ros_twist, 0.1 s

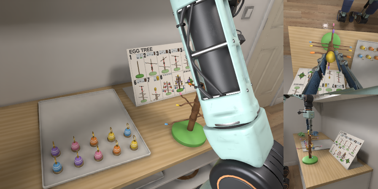R 413 -257 1070, 0 0 -100, -34 94 0, 28. Base. Camera -60 279 1424, 72 -41 -57, -45 -89 7

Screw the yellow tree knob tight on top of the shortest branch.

twist: {linear: {x: 0.000, y: 0.000, z: 0.000}, angular: {x: 0.00, y: 0.00, z: -0.96}}
gripper: {position: 0.001}
cmd_vel: {linear: {x: 0.000, y: 0.000}, angular: {z: 0.00}}
